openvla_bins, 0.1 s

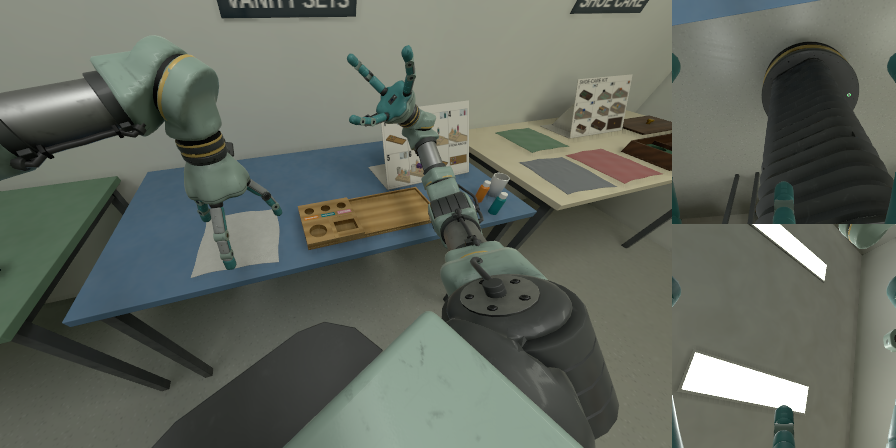R 68 -295 457, -69 -8 -72, 38 80 -46, 142, tips 0 -82 147, 71 41 147, -71 41 147. L -188 7 432, 0 71 70, 79 -43 43, 142, tips 0 82 147, 71 -41 147, -71 -41 147. Base. Camera 563, 0 -71 -70

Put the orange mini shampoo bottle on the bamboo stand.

126 130 142 145 151 130 255 128 128 128 128 128 128 128 128 128 128 128 128 128 128 128 255 128 128 128 128 128 128 128 128 128 128 128 128
